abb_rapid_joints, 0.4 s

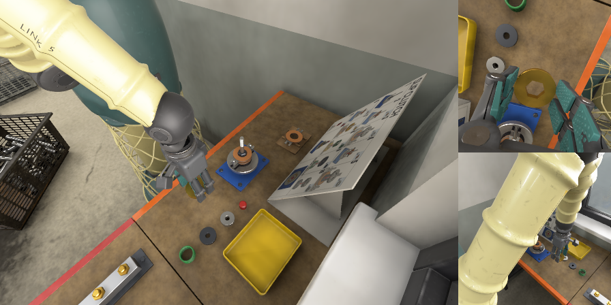R joints 151 12 16 123 -32 -35 -56, 603 -154 120, 0 1 -100, -100 -3 0, 56. Torso joints 608. Base. Camera 874 -261 588, -47 40 -79, 71 70 -7
MoveAbsJ [151.0,12.2,16.4,123.4,-32.2,-35.1,-55.5], vmax, fine, tool0;
g_MoveTo 56.0;
Set_torso [608.2];
Set_base [0.0,0.0,0.0];

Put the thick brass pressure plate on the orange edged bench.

MoveAbsJ [149.5,16.1,9.5,124.3,-36.7,-32.0,-59.3], vmax, fine, tool0;
g_MoveTo 50.1;
